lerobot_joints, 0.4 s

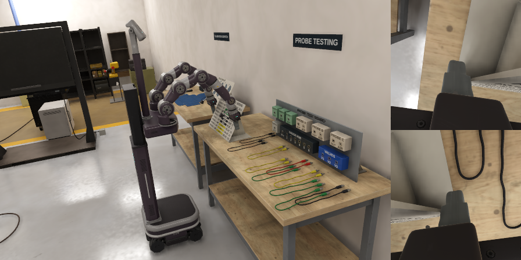R joints 4 40 17 85 3 27 -8, 553 -220 108, 19 1 -98, 2 -100 -1, 0. L joints 5 41 14 90 2 25 -5, 542 226 110, 18 0 -98, 2 -100 0, 0. Torso joints 741. Base. Camera -238 -2029 867, 24 90 -35, 95 -29 -10
{"right_j1.pos": 4.4, "right_j2.pos": 40.4, "right_j3.pos": 17.0, "right_j4.pos": 84.6, "right_j5.pos": 3.3, "right_j6.pos": 27.0, "right_j7.pos": -8.0, "right_grip.pos": 0, "left_j1.pos": 4.8, "left_j2.pos": 40.5, "left_j3.pos": 13.6, "left_j4.pos": 89.8, "left_j5.pos": 2.0, "left_j6.pos": 25.4, "left_j7.pos": -5.1, "left_grip.pos": 0, "t1.pos": 740.7, "forward.pos": 0.0, "left.pos": 0.0, "turn_left.pos": 0.0}

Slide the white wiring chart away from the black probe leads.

{"right_j1.pos": 4.5, "right_j2.pos": 30.9, "right_j3.pos": 22.3, "right_j4.pos": 97.2, "right_j5.pos": 3.7, "right_j6.pos": 19.4, "right_j7.pos": -8.4, "right_grip.pos": 0, "left_j1.pos": 5.3, "left_j2.pos": 31.8, "left_j3.pos": 18.4, "left_j4.pos": 101.5, "left_j5.pos": 3.1, "left_j6.pos": 17.8, "left_j7.pos": -7.9, "left_grip.pos": 0, "t1.pos": 740.8, "forward.pos": 0.0, "left.pos": 0.2, "turn_left.pos": 0.0}
